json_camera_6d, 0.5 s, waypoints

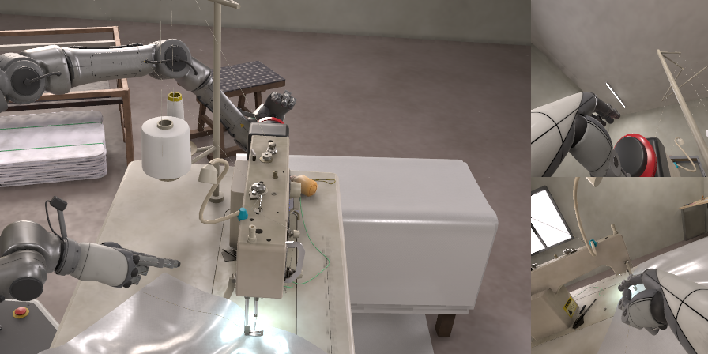R -234 158 1256, 35 11 93, 89 28 -37, 0, tips 27 85 102, 31 119 131, 5 43 71, -10 41 63. L 9 -143 1660, -11 52 -84, -46 72 51, 104, tips 9 10 133, 25 -112 135, 6 -113 135, -11 -113 131. Camera 936, 5 -85 -53
{"right": {"position": [-0.234, 0.158, 1.256], "rotation": [0.302, -0.953, 0.002, 0.886, 0.280, -0.369], "gripper": 0.000, "thumb": [0.027, 0.085, 0.102], "index": [0.031, 0.119, 0.131], "middle": [0.005, 0.043, 0.071], "ring": [-0.010, 0.041, 0.063]}, "left": {"position": [0.009, -0.143, 1.660], "rotation": [-0.879, -0.449, -0.159, -0.462, 0.724, 0.512], "gripper": 0.104, "thumb": [0.009, 0.010, 0.133], "index": [0.025, -0.112, 0.135], "middle": [0.006, -0.113, 0.135], "ring": [-0.011, -0.113, 0.131]}}

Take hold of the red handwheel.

{"right": {"position": [-0.235, 0.158, 1.256], "rotation": [0.302, -0.953, 0.002, 0.886, 0.280, -0.369], "gripper": 0.000, "thumb": [0.027, 0.085, 0.102], "index": [0.031, 0.119, 0.131], "middle": [0.006, 0.043, 0.069], "ring": [-0.010, 0.041, 0.063]}, "left": {"position": [0.006, -0.115, 1.618], "rotation": [-0.828, -0.523, -0.205, -0.552, 0.692, 0.465], "gripper": 0.104, "thumb": [0.009, 0.010, 0.133], "index": [0.025, -0.112, 0.135], "middle": [0.006, -0.113, 0.135], "ring": [-0.011, -0.113, 0.131]}}
